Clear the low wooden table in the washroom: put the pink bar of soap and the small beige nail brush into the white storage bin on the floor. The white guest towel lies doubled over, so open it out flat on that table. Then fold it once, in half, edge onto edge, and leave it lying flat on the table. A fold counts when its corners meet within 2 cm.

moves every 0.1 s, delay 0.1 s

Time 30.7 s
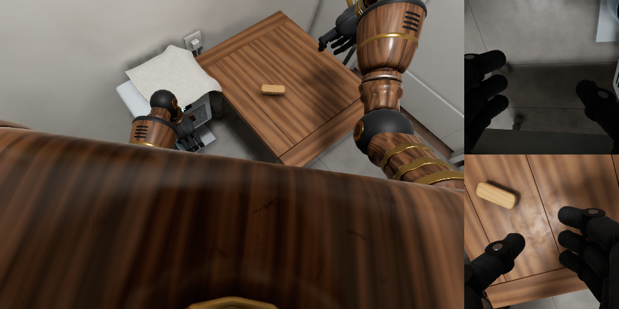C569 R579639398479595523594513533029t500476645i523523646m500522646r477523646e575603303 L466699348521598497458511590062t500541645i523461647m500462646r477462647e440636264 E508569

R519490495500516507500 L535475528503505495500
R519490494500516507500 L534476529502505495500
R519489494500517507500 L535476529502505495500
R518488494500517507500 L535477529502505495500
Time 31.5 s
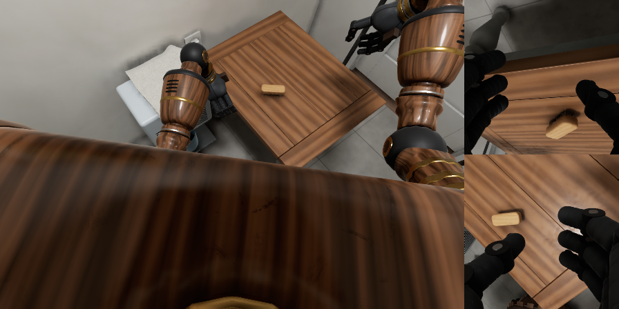C569 R595629393473590535593534484029t500476645i523523646m500522646r477523646e591606295 L498678374535594500475510596062t500541645i523461647m500462646r477462647e460628288 E508569

R515486490499516508500 L536475526503507496500
R514485489499516509500 L537474525503507496500
R514484488499516510500 L537473523502508496500
R513483488498515510500 L538472522502508496500
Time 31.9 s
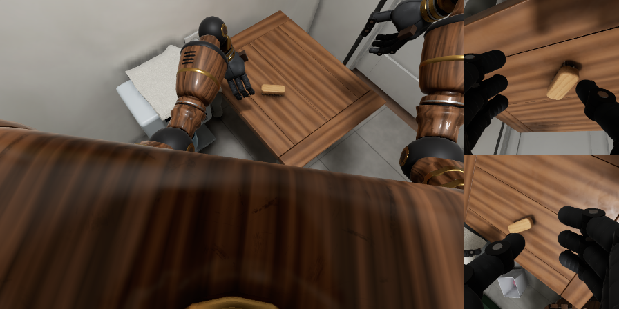C569 R602623388471587540581545462029t500476645i523523646m500522646r477523646e598607290 L514667385540592498487508599062t500541645i523461647m500462646r477462647e468618301 E508569

R512483487498515510500 L537471520503508497500
R510483486497515509500 L537470517503508497500
R508483485497514509500 L535471515503508497500
R507484486498512509500 L533473512503507498500
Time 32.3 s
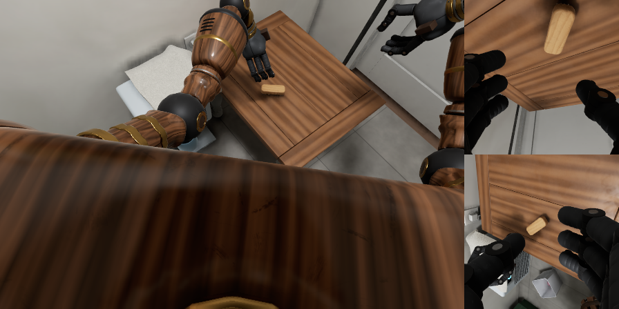C569 R607616383469584544562554443029t500476645i523523646m500522646r477523646e606607284 L531655393544590496499505600062t500541645i523461647m500462646r477462647e476604313 E508569

R505488489498509507500 L525478510502506499500
R502491493498506505500 L517485508501504499500
R500495497499503503500 L508492506501502499500
hold
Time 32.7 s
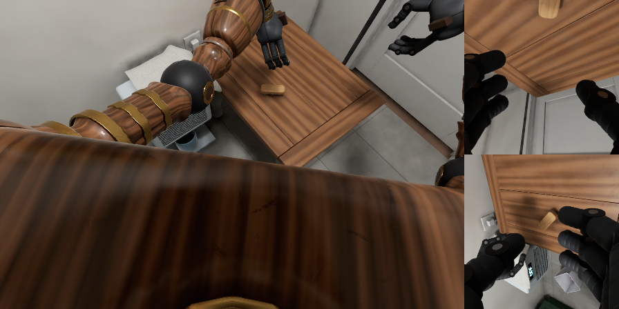C569 R608611379466582546550557435029t500476645i523523646m500522646r477523646e612606279 L540647397545589495507502600062t500541645i523461647m500462646r477462647e481591321 E508569

R500499500
hold
R501499499 L501500499
hold
hold
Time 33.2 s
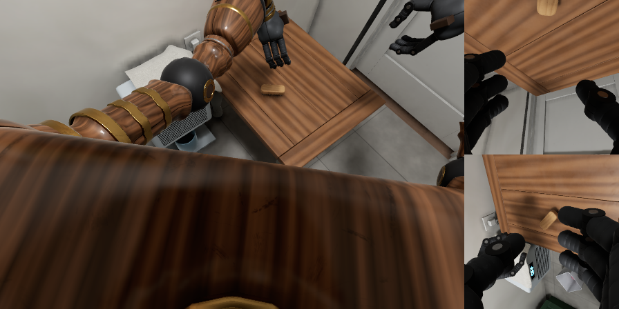C569 R609611379466582546549557434029t500476645i523523646m500522646r477523646e613605279 L541647397545589495508502600062t500541645i523461647m500462646r477462647e481590322 E508569

R500500500
hold
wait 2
R499501500 L500501499
R499506500e500506501 L500506500e500507500
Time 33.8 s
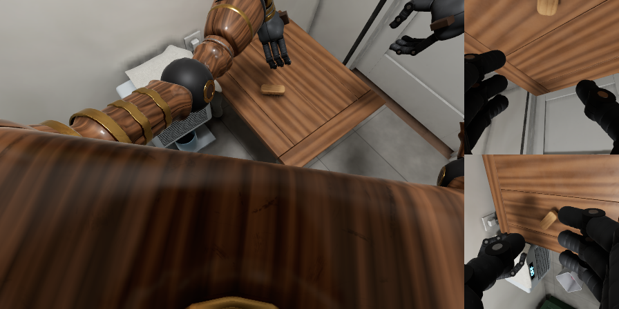C569 R609611379466582546549557434029t500476645i523523646m500522646r477523646e613605279 L541647397545589495508502600062t500541645i523461647m500462646r477462647e481590322 E508569

R500513499e500514501 L500512500e500514500
R501519500e500519500 L500519500e500520500
R500523500e500521499 L500524500e500520500
R500525500e499522499 L500525500e499519501
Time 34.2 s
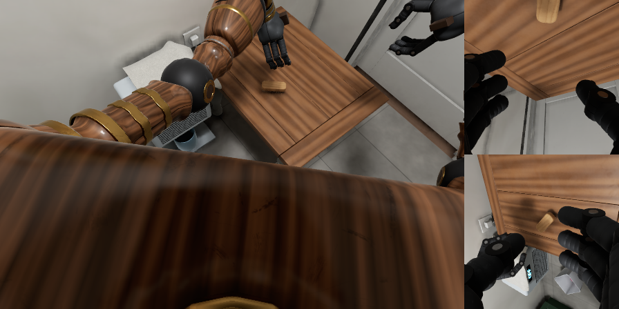C569 R609611379466582546549557434029t500476645i523523646m500522646r477523646e613606278 L541647397545589495508502600062t500541645i523461647m500462646r477462647e481590321 E508569

R500522499e500521500 L500521500e500520501
R500521499e500521500 L500520500e500521500
R500520499e500521500 L500520500e500521500
R500519500e500520501 L500520500e500521500
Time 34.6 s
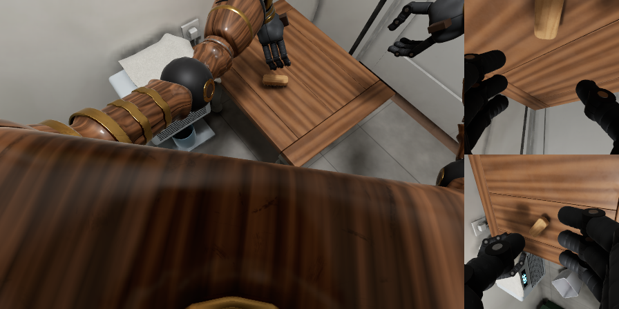C569 R609613378466582546549557434029t500476645i523523646m500522646r477523646e613605278 L541648397545589495508502600062t500541645i523461647m500462646r477462647e481589322 E508569

R500520500e500520501 L500520500e500521500
R499520500e499521501 L500520499e500521500
R499521500e500521500 L500520499e500521500
R500519499e500520500 L500519500e500521500
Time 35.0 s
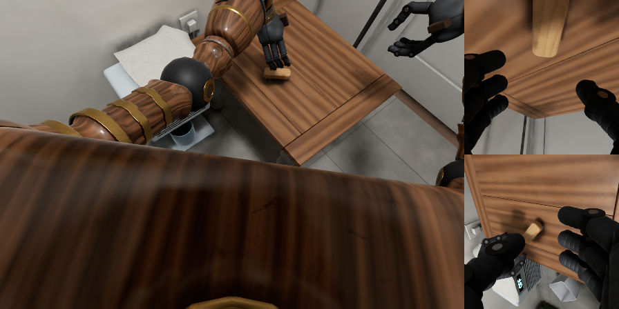C569 R609612379466582546549557434029t500476645i523523646m500522646r477523646e612605278 L542648397545589495508502600062t500541645i523461647m500462646r477462647e481589322 E508569

R500517499e501519501 L500518500e500521500
R500513500e501518503 L500514500e500521499
R500508500e500511502 L500508499e500514499
hold
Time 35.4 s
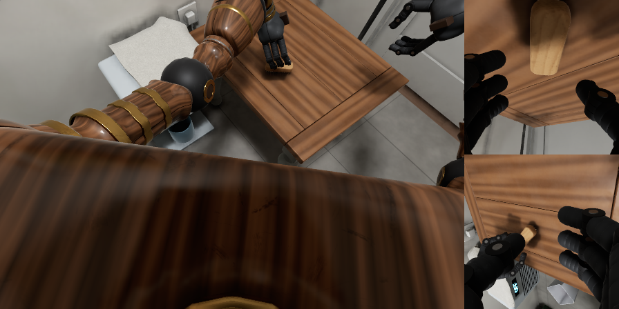C569 R609611378466582546549557434029t500476645i523523646m500522646r477523646e613606278 L541647397545589495508502600062t500541645i523461647m500462646r477462647e481590322 E508569

L500498500
hold
hold
R500500500
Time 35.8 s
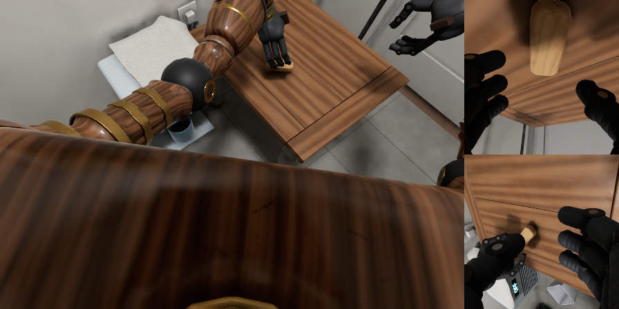C569 R609611378466582547549557434029t500476645i523523646m500522646r477523646e613606279 L542646397545589495508502600062t500541645i523461647m500462646r477462647e481590322 E508569

R500502500 L500502500
R500508500e500509501 L500509500e500509500
R500516499e500518501 L499517499e500519500
R500522499e500522500 L499523499e500523500
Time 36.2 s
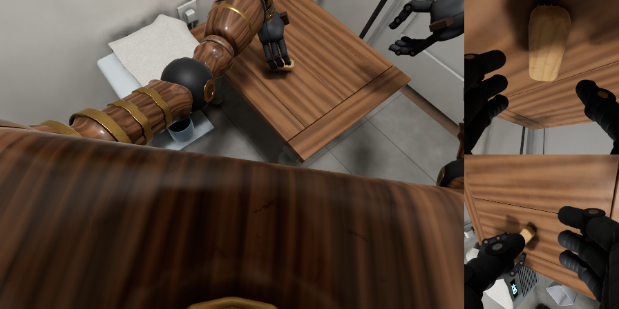C569 R609611379466582546549557434029t500476645i523523646m500522646r477523646e613606279 L542647397545589495508501600062t500541645i523461647m500462646r477462647e481590322 E508569

R501524500e500522499 L501523501e500519501
R501521500e500521500 L501521500e500519501
R500514499e501517502 L501514500e501519500
R500506499 L500506500
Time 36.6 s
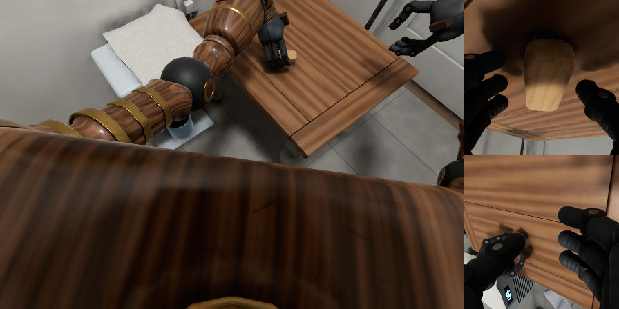C569 R609612378466582547548557434029t500476645i523523646m500522646r477523646e613606278 L542647397545589495508502600062t500541645i523461647m500462646r477462647e481590322 E508569

R500501500
hold
R498500500 L499501499
hold
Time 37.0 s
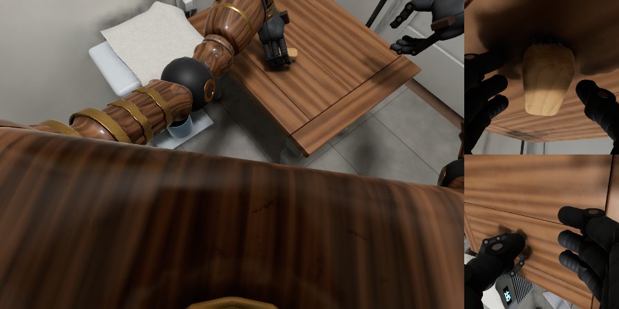C569 R609611378466582547548557434029t500476645i523523646m500522646r477523646e613605279 L542646397545589495508502600062t500541645i523461647m500462646r477462647e481590322 E508569

Lt500496500i500504500m500504500r500504500
R500500500 Lt500488500i500512500m500512500r500512500
Li500512500r500512500
L500500500t500488500i500512500m500512500r500512500
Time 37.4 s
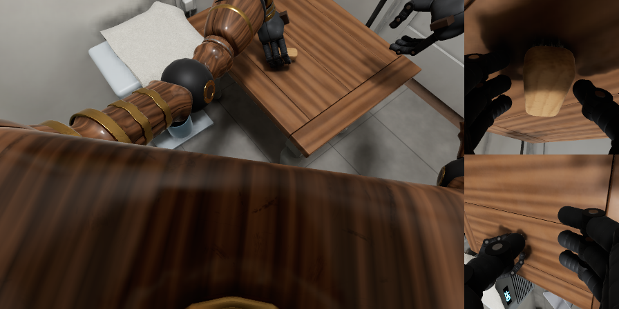C569 R609611379466582546549557434029t500476645i523523646m500522646r477523646e613606279 L541646397545589495508502600050t500536645i523467647m500468646r477467647e481590321 E508569

Lt500488500i500512500m500512500r500512500
Lt500488500i500512500m500512500r500512500
Lt500491500i500512500m500508500r500511500
Lt500493497i500501499m500503498r500503498
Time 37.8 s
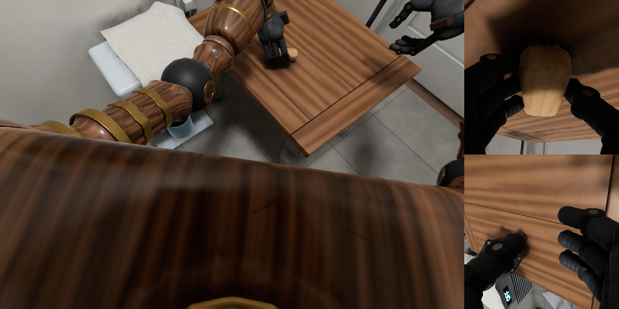C569 R609611379466582546549557434029t500476645i523523646m500522646r477523646e613606279 L541646397545589495508502600032t500527646i523479647m500477647r477478648e481590322 E508569

Lt500485494i500503498m500506497r500506497
Lt500477490i500506496m500509496r500509495
Lt500484494i500504498m500507497r500507497
Lt500486495
